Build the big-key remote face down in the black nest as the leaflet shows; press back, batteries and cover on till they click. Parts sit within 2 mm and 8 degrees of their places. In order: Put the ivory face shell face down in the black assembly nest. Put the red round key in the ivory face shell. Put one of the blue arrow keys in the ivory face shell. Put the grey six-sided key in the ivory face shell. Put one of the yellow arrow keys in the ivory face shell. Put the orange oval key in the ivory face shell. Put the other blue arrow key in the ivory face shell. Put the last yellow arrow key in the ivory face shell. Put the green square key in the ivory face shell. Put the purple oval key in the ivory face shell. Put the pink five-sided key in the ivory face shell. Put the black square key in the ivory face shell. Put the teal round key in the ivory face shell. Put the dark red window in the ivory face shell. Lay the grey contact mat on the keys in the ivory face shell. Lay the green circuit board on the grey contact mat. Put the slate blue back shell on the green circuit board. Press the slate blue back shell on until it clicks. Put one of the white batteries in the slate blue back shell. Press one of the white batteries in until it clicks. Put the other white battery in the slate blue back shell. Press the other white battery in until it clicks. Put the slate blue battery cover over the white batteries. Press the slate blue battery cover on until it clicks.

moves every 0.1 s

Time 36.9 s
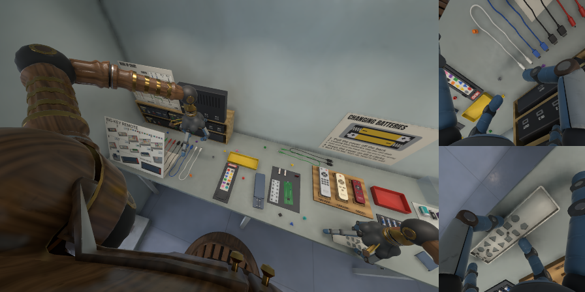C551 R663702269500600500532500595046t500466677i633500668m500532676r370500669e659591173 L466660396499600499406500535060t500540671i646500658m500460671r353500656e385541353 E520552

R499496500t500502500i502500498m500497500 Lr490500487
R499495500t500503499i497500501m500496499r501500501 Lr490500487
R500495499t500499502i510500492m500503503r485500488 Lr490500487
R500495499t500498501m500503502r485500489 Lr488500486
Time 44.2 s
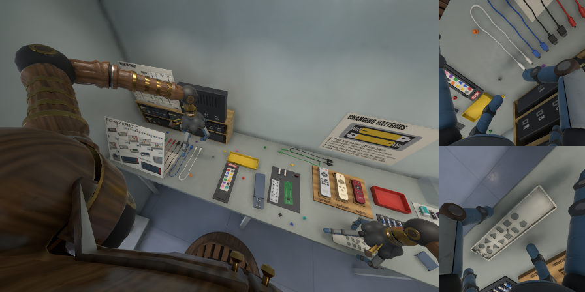C551 R663700269500600501531499595097t500441679i641500662m500558679r358500661e658590172 L466660396499600499406500535060t500540671i646500658m500460671r353500656e385541353 E520552

Rt500501500i505500495m500499500r496500496 Lr486500482
R499499499t500504499i504500496m500495499r497500497 Lr486500482
Rt500502500i504500497m500498500r495500495 Lr486500482
Rt500505500m500497500 Lr486500482
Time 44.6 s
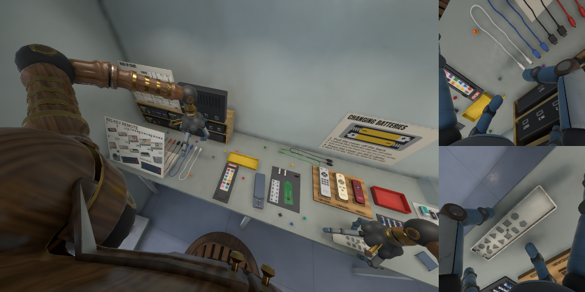C551 R663700269500600501531499595090t500445678i644500659m500554678r360500662e658590172 L466660396499600499406500535060t500540671i646500658m500460671r353500656e385541353 E520552

Rt500500501m500500501
Rt500503499i497500503m500495499r496500497
Rt500502500i500499500m500499500r494500495
Rt500504499i498500501m500496499r496500496
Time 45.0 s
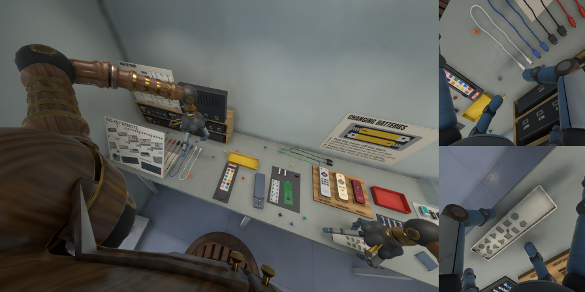C551 R663700269500600501531499595083t500448678i645500659m500551678r357500660e658590172 L466660396499600499406500535060t500540671i646500658m500460671r353500656e385541353 E520552

Rt500499501i501500499m500501501r498500498 Lr486501482
R500500499t500503501m500497501r499500499 Lr486501482
Rt500502500i501500500m500497500r498500498
R499500500t500501500i501500500m500499500r497500497 Lr486500482
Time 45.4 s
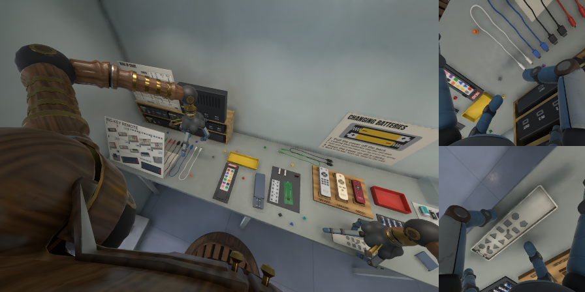C551 R663700269500600501531499595079t500450679i646500658m500549679r357500661e658590172 L466660396499600499406500535060t500540671i646500658m500460671r353500656e385541353 E520552

Rt500501500m500499500r496500496 Lr486500482
Rt500504500m500497500r496500496 Lr486500482
R499500499t500503499i499500501m500496499r496500497 Lr486500482
R499501499t500501500i501500500m500499500r496500496 Lr486500482
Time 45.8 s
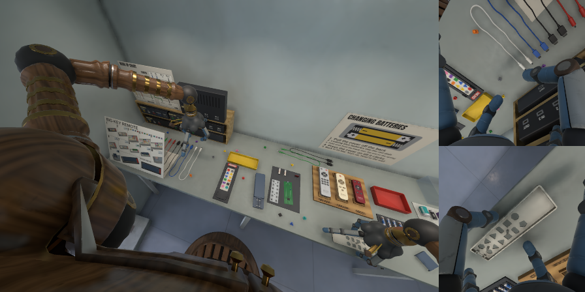C551 R663700269500600501531499595074t500453679i646500658m500547679r358500661e658590172 L466660396499600499406500535060t500540671i646500658m500460671r353500656e385541353 E520552

R500502499t500501499m500499500r496500496 Lr486500482
R500502499t500505499i498500501m500494498r499500499 Lr486500482
R499502499t500502499i499500500m500496496r498500499 Lr486500482
R499502499t500502500i501500499m500498500 Lr486500482
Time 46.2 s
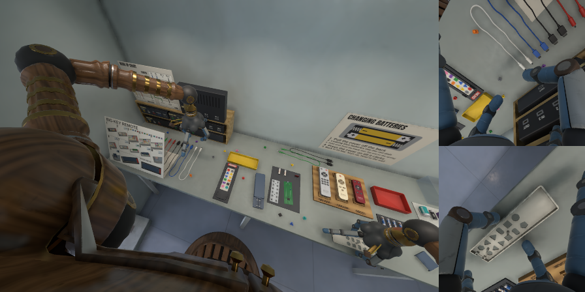C551 R663702269500600501531499595066t500456678i642500661m500542677r354500658e658591172 L466660396499600499406500535060t500540671i646500658m500460671r353500656e385541353 E520552

R499502499t500504498i502500498m500496499r503500503 Lr486500482
R499502499t500502497i505500495m500500499r501500500 Lr486500482
Rt500502500i503500497m500497498r500500499 Lr486500482
Rt500502500i500500499m500495497r503500502 Lr486500482
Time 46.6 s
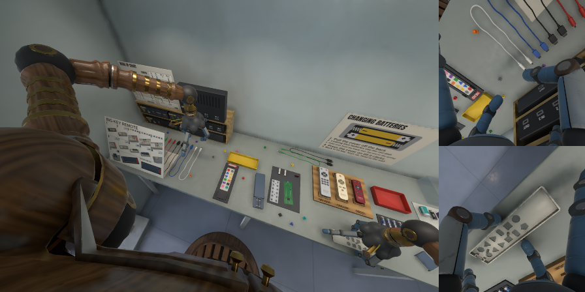C551 R663703268500600501531499595062t500459675i641500662m500540675r358500661e658591172 L466660396499600499406500535060t500540671i646500658m500460671r353500656e385541353 E520552

Rt500498500i505500495m500502500r496500496 Lr486500482
Rt500501498i505500496m500499499r495500496 Lr486500482
Rt500502498i502500498m500498499r498500498 Lr486500482
Rt500504498i497500502r503500502 Lr486500482
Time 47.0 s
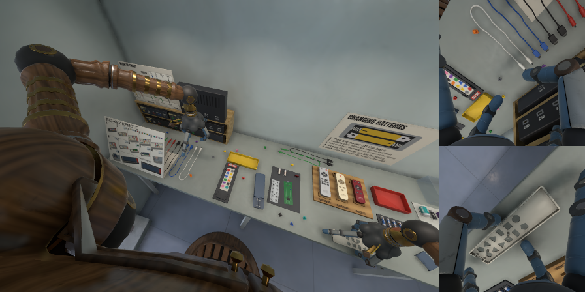C551 R663703268500600501531499595060t500459675i641500662m500539674r359500662e658591172 L466660396499600499406500535060t500540671i646500658m500460671r353500656e385541353 E520552

R500500500t500498499i505500496m500503500r495500496 Lr486500482
R500501500t500497500i510500491r494500495 Lr486500482
R499502500499500500500r493500494 Lr486500482
R499502500i507500493r495500496 Lr486500482
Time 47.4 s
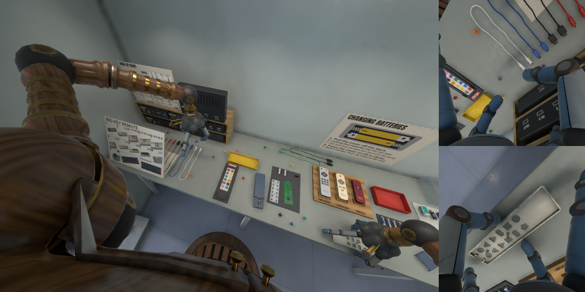C551 R663703269500600500531500595063t500458674i642500661m500541674r360500663e658592173 L466660396499600499406500535060t500540671i646500658m500460671r353500656e385541354 E520552

R499502500r495500496 Lr486500482
R500502499i505500496r495500496 Lr486500482
R500501499r495500496 Lr486500482
Lr486500482
